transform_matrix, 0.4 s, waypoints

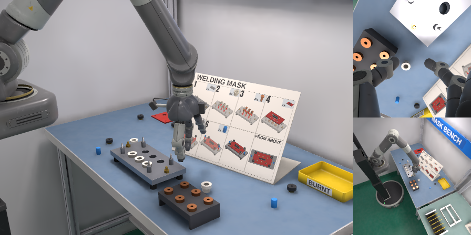R 453 -273 128, 0 0 -100, 85 53 0, 49, tips 0 -37 175, 30 122 160, 0 35 178, -30 125 157. Base. Camera -346 -1154 685, 62 70 -36, 74 -67 -3
matrix: -0.529 0.849 0.003 0.453 0.849 0.529 0.000 -0.273 -0.001 0.003 -1.000 0.128; gripper: 0.049; thumb: 0.000 -0.037 0.175; index: 0.030 0.122 0.160; middle: 0.000 0.035 0.178; ring: -0.030 0.125 0.157
base: 0.000 0.000 0.000

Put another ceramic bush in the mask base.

matrix: -0.733 0.681 0.004 0.476 0.681 0.733 0.000 -0.339 -0.003 0.003 -1.000 0.080; index: 0.030 0.126 0.155; ring: -0.030 0.124 0.157
